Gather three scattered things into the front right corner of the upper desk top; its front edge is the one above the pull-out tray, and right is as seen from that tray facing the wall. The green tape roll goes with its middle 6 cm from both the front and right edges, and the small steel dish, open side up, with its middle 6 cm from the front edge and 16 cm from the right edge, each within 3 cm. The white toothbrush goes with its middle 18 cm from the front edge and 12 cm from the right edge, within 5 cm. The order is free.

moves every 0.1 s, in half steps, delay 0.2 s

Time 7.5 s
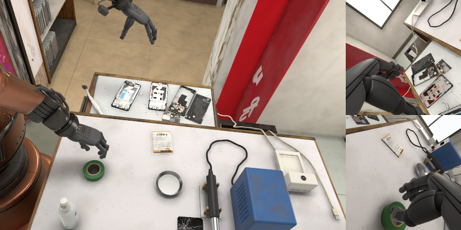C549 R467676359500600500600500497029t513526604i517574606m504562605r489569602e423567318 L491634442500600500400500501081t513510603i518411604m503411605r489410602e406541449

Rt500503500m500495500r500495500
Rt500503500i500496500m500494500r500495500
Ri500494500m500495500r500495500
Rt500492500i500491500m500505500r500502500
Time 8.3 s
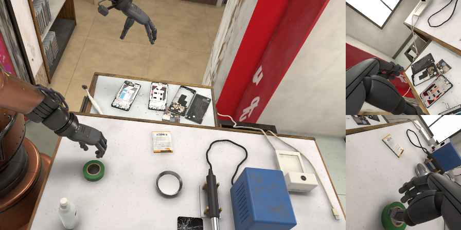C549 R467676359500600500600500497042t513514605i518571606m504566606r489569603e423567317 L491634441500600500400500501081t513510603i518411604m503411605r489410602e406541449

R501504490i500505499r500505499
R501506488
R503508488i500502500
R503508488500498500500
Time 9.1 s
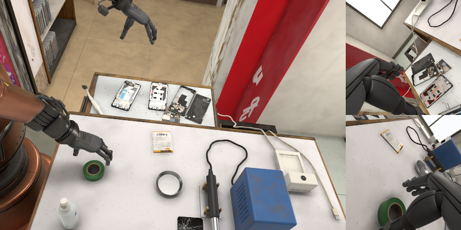C549 R469679355500600500600500498081t513492604i518587605m504587605r489587602e423570314 L491634441500600500400500501081t513510603i518411604m503411605r489410602e406541449

R503508490
R503506490
R503504492
R501502494
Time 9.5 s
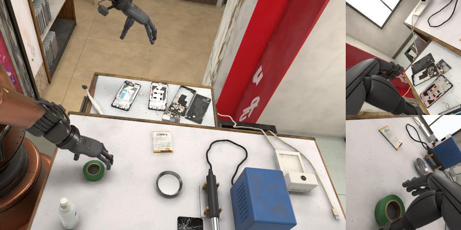C549 R469680352500600500600500498081t513492604i518586605m504587605r489587602e423571313 L491634441500600500400500501081t513510603i518411604m503411605r489410602e406541449

R501502494
hold
R500500498
hold
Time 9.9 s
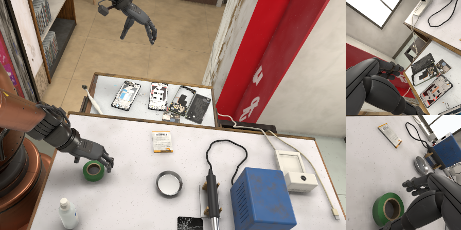C549 R470681351500600500600500498081t513492604i518586605m504587605r489587602e423572312 L491634441500600500400500501081t513510603i518411604m503411605r489410602e406541449

hold
R500502500
R500508500
R500514500
R502516500
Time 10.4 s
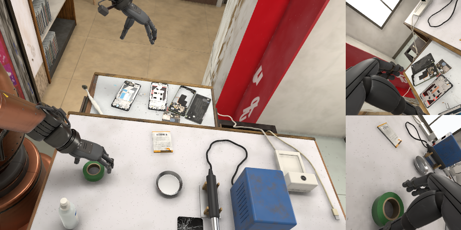C549 R470682351500600500600500498081t513492604i518586605m504587605r489587602e423572312 L491634441500600500400500501081t513510603i518411604m503411605r489410602e406541449

R500518500
R500518500
R500518500
R500516500
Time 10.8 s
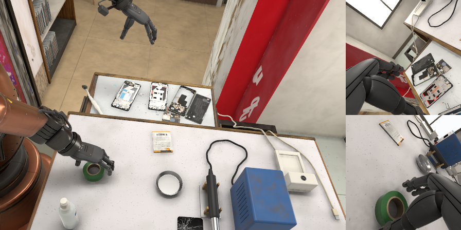C549 R470686351500600500600500498081t513492604i518586605m504587605r489587602e425576311 L491634441500600500400500501081t513510603i518411604m503411605r489410602e406541449

R500510498
R498506500
hold
hold
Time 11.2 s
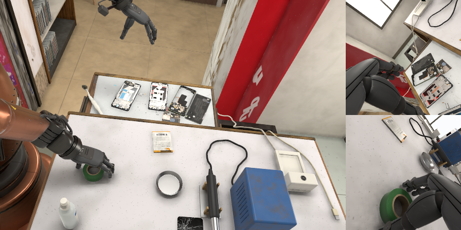C549 R470689350500600500600500498081t513492604i518586605m504587605r489587602e426579311 L491634441500600500400500501081t513510603i518411604m503411605r489410602e406541449

R500500500
hold
Rt500507500i500496500m500495500r500494500
hold
Rt500506500i500496500m500495500
Rt500506500i500496500m500495500r500494500
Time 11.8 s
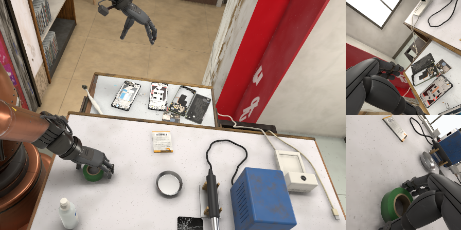C549 R470689350500600500600500498073t513497604i518583606m504583605r489583602e426579311 L491634441500600500400500501081t513510603i518411604m503411605r489410602e406541449

Rt500507500i500495500m500495500r500494500
Rm500495500r500494500
Rt500506500i500496500m500495500r500494500
Rt500506500i500495500m500495500r500495500
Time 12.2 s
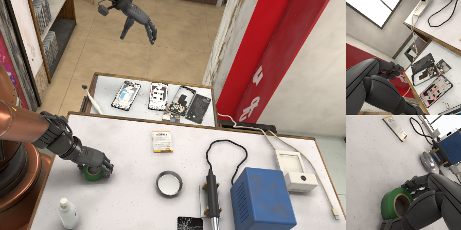C549 R470689350500600500600500498061t513504604i518578605m504578605r489576602e426579311 L491634441500600500400500501081t513510603i518411604m503411605r489410602e406541449

Rt500506500m500495500r500495500
Rt500501500i500496500m499500500r500495500
Rt500502500i500499500r500498500
Rt500513500i500494500m500497500
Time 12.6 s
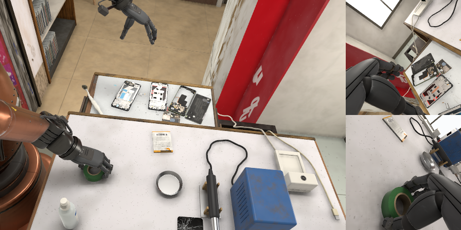C549 R470689350500600500600500498056t513506604i518574605m503575605r489571602e426579311 L491634441500600500400500501081t513510603i518411604m503411605r489410602e406541449

Rt501525497i500489500m500493500r500498500
Rt502532494i500484499m501491499r500496500
Rt501530494i499484499m500491499
Ri499483499m501489499r501495500
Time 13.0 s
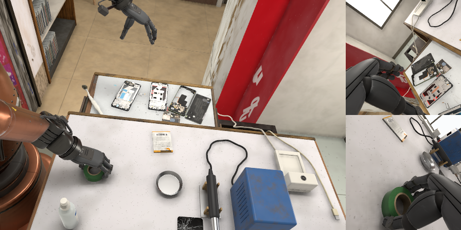C549 R470689350500600500600500498053t514509605i518573605m503575605r489571602e426579311 L491634441500600500400500501081t513510603i518411604m503411605r489410602e406541449

hold
Ri499483498
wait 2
R498498500
R498494500
R500492500
R500490502
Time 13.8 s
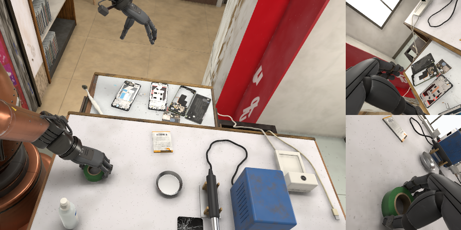C549 R470689350500600500600500498052t513509605i518572605m503575605r489571602e426579311 L491634441500600500400500501081t513510603i518411604m503411605r489410602e406541449

R500490502
R500490502e499486508
R500490502
R498490500
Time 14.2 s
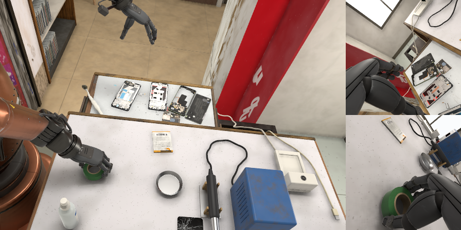C549 R470687351500600500600500498052t513508605i518572605m503575605r489571602e425577311 L491634441500600500400500501081t513510603i518411604m503411605r489410602e406541449

R498492500
R500494500
hold
hold
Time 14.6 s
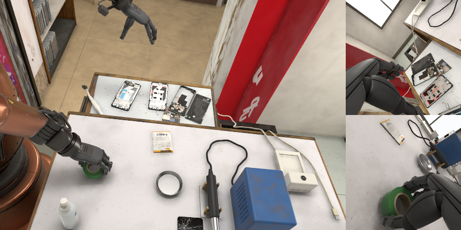C549 R470685351500600500600500498052t513508605i518572605m503575605r489571602e425575312 L491634441500600500400500501081t513510603i518411604m503411605r489410602e406541449

hold
R495500506500498500500t500530493
R493500513
R490498521500496500500
R487498527500494500500
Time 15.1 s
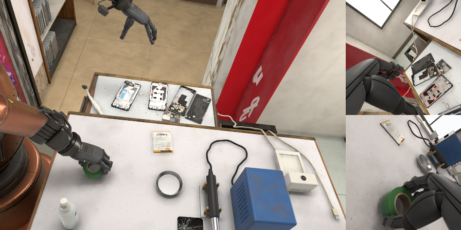C549 R469685352500600500600500499052t513509605i518572605m503575605r489571602e425575312 L491634441500600500400500501081t513510603i518411604m503411605r489410602e406541449

R485498533500494500500
R482500538500492500500
R482500540500492500500
R484498543500492500500
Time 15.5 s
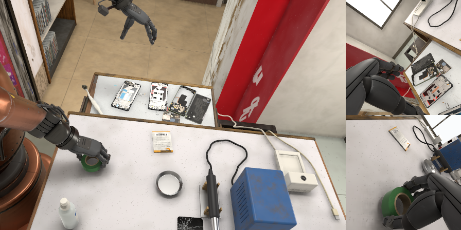C549 R467685358500600500600500503052t513509605i518572605m503575605r489571602e427576315 L491634441500600500400500501081t513510603i518411604m503411605r489410602e406541449

R484498541500492500500
R482500538500492500500e509502527
R482500538500492500500
R482500538500494500500
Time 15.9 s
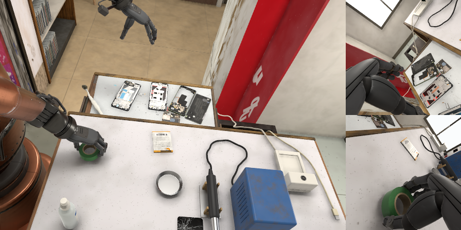C549 R463685367500600500600500510052t513509605i518572605m503575605r489571602e429577320 L491634441500600500400500501081t513510603i518411604m503411605r489410602e406541449

R484498541500494500500
R484498541500492500500
R482498540500492500500
R482498540500492500500
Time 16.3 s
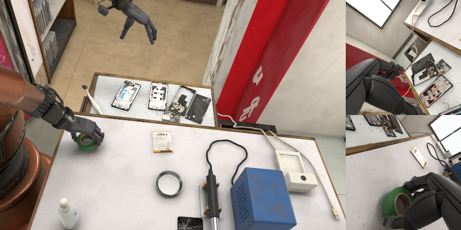C549 R459685376500600500599500515052t513509605i518572605m503575605r489571602e431578325 L491634441500600500400500501081t513510603i518411604m503411605r489410602e405541449

R484500541500492500500
R482500540500492500500
R484502537500494500500
R487506531500494500500e507506529
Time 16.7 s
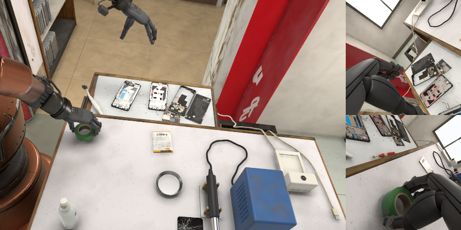C549 R456685385500600500598500521052t513509605i518572605m503575605r489571602e433579331 L491634441500600500400500501081t513510603i518411604m503411605r489410602e405541449

R492512519
R495516512
R498514504
R498510500
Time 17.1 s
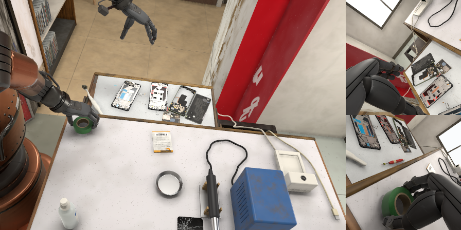C549 R453687391500600500597500524052t513509605i518572605m503575605r489571602e434582335 L491634441500600500400500501081t513510603i518411604m503411605r489410602e406541449

hold
hold
R500500500
hold
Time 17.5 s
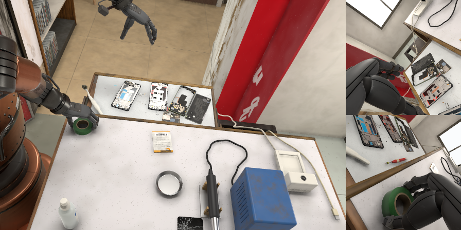C549 R453689391500600500597500524052t513509605i518572605m503575605r489571602e435583335 L491634441500600500400500501081t513510603i518411604m503411605r489410602e406541449

Rt499526495i499488499m500492499r502495499
Rt500522497i499493499m500493499r502496500
Rt498501502i499511498m500504499r501503500
Rt499478497i499524493m500521494r501518497
Rt503463486i500533487m500530489r500529492
Rt501464484m500530487r499532487
Rt500479488r499523488
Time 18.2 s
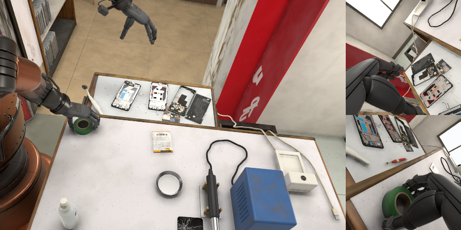C549 R453689391500600500597500524081t512492603i517593600m503592601r490586600e435583335 L491634441500600500400500501081t513510603i518411604m503411605r489410602e406541449

Rt499491492i500508494r500513492
Rt499497497i500504497m500503498r500506496
R500498500t500501501i500495504m500494505r500495505
R500490498t500510508i500489509m500488509r500489509
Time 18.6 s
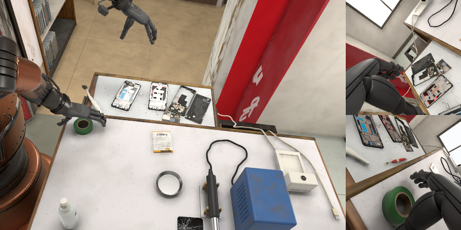C549 R453689391500600500597500524081t513470590i518609590m503610591r490610588e435583335 L491634441500600500400500501081t513510603i518411604m503411605r489410602e406541449

R500480498t500511509i500489509m500488509r500489509
R500466498t500510507i500495504m500494504r500495504
R502454496t500504503i500498501m500499500r500496502
R515448487t500500499i500494502m500498500
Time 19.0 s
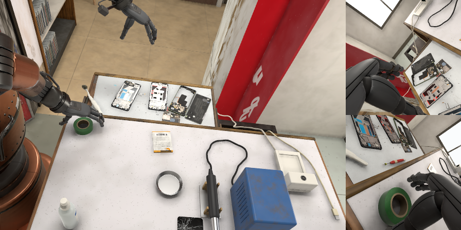C549 R453685391500600500597500524081t513479598i518599599m503599600r490599597e433579334 L491634441500600500400500501081t513510603i518411604m503411605r489410602e406541449

R530450477t500495496i500497501m500498501r500498501
R543464468t500501500m500498502
R556480461t500505502i500500501m501500500
R562492462500502500500t500515506i500494502m500497500e491490485
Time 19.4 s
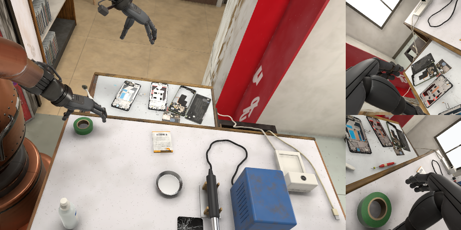C549 R459675386500600500597500524081t513478597i518595600m503597601r490597598e428569330 L491634441500600500400500501081t513510603i518411604m503411605r489410602e406541449

R562498462t500502501i500501500m500499500e495496489
R562498462t500503501i500497501m500498501e497500490
R562500460t500510503i500494502m500496502e499504490
R562500460500502498500t500498500i500501500m500501500e503506494
